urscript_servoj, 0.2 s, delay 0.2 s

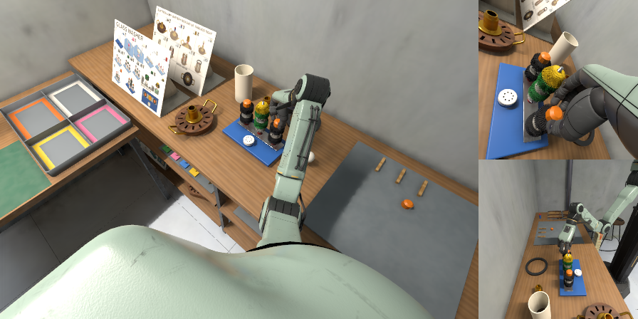R joints -25 33 99 17 -98 -22, 621 334 159, 1 -1 -100, 58 81 0, 28, tips 20 32 149, 31 80 150, 8 80 150, -14 48 79. Torso joints 658. Base. Camera 84 48 767, 42 38 -82, 67 -74 0
servoj([-0.4360, 0.5727, 1.7244, 0.2921, -1.7094, -0.3883])
rq_move(192)
set_thumb([0.020, 0.032, 0.149])
set_index([0.031, 0.080, 0.150])
set_middle([0.008, 0.080, 0.150])
set_ring([-0.014, 0.048, 0.079])
set_torso([0.658])
set_base([0.000, 0.000, 0.0000])

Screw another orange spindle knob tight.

servoj([-0.5402, 0.5295, 1.8026, -0.0564, -1.6914, 0.0629])
rq_move(235)
set_thumb([0.021, 0.049, 0.144])
set_index([0.030, 0.071, 0.148])
set_middle([0.008, 0.072, 0.147])
set_ring([-0.014, 0.048, 0.075])
